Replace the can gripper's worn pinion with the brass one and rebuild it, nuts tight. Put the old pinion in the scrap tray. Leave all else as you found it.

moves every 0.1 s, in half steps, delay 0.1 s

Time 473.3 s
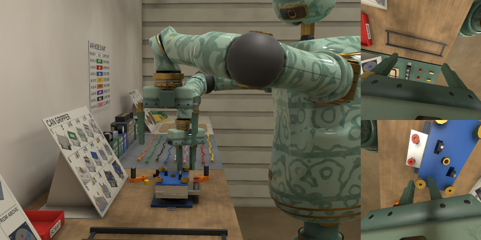C506 R506574555500600500421500439032e524502623 L494539474500600500600500495108e530492412

R503498500500394500500
R502498501500394500500
R502500501500394500500
R502500501500394500500
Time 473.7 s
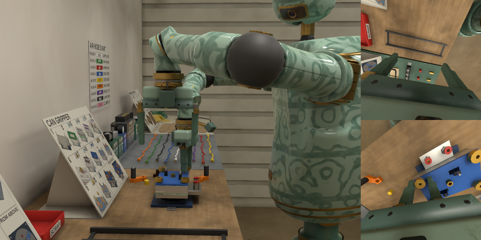C506 R506574555500600500490500401032e523497622 L494539473500600500600500495108e530492412

R502498501502394501500
R502498501502394501500
R500498500500394500500
R500500500500396500500
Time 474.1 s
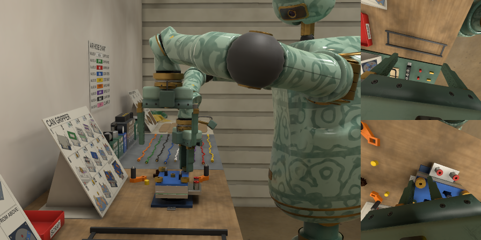C506 R506574555500600500565500424032e523492620 L494539473500600500600500495108e530492412

R502500501500394500500
R502498501500394500500e499474486
R500498500502394501500
R500498500502394501500
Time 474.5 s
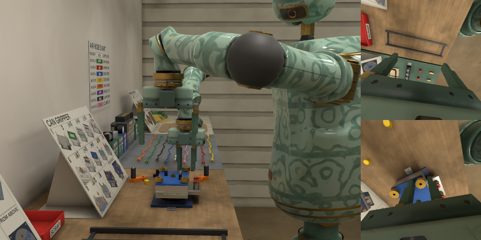C506 R506574555500600500600500495032e523487618 L494539474500600500600500495108e530492412

R500500500500394500500
R500500500501394498500
R500498500502394501500
R500498500502394501500
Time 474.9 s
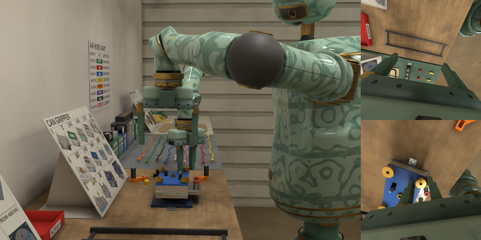C506 R506574555500600500573500569032e523484616 L494539474500600500600500495108e530492412

R501500498500394500500
R500500500501394498500
R500498500502394501500
R501498498502394501500
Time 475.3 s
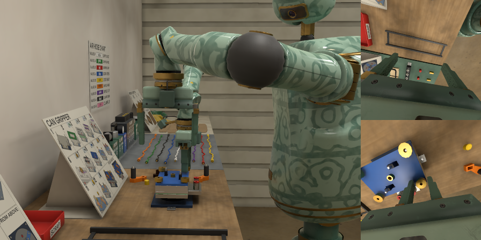C506 R506574555500600500500500600032e523481614 L494539474500600500600500495108e530492412

R503500500503396500500
R500500500500402500500
R500500500500440500500
R502498501500478500500
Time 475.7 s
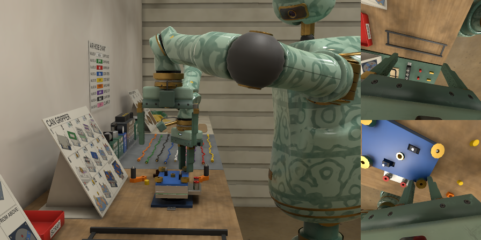C506 R506574555500600500433500574032e523479613 L494539473500600500600500495108e530492412

hold
R500500500500500500468
R500500500
hold
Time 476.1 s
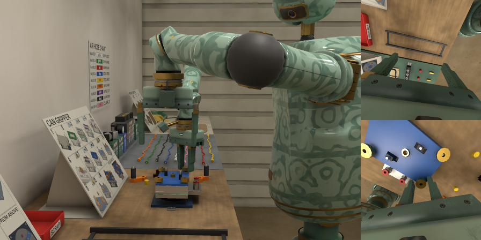C506 R506574555500600500430500571023e523479613 L494538473500600500600500495108e530492412

hold
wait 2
R502500501500546500500
R502500501500592500500
R502500501500606500500
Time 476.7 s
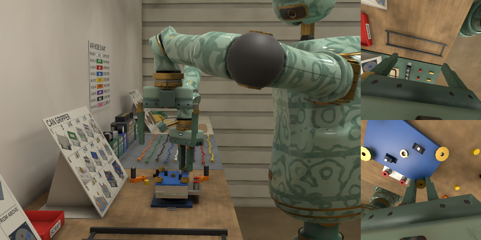C506 R506574555500600500449500586023e523480614 L494539473500600500600500495108e530492411

R503498500500604500500
R503498500498604499500
R503498500498606499500
R503498500497608500500
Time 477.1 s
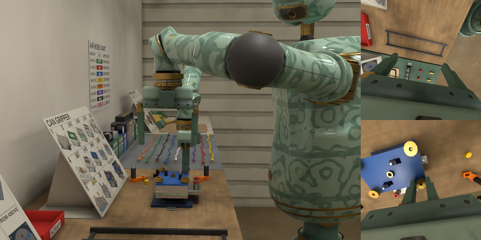C506 R506574556500600500526500596023e523483616 L493539474500600500600500495108e530492412

R503498500497606500500
R504498498498606499500e501510508
R504498498498606499500
R503498497500604500500
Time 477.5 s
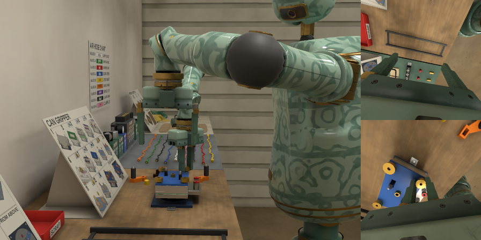C506 R506574556500600500588500547023e523486617 L493538474500600500600500495108e530492412

R503498497499606502500
R503498497497606500500
R501498498497606500500
R501498498497606500500
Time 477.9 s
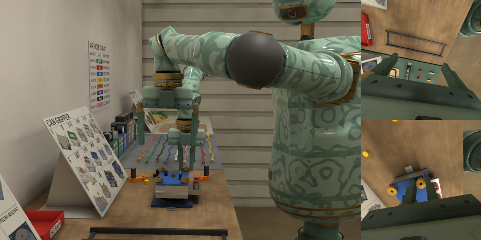C506 R506574556500600500595500469022e523490619 L493539474500600500600500495108e530492412

R501498498498606499500
R501498498498606499500
R500498497497606500500
R500498497499606502500
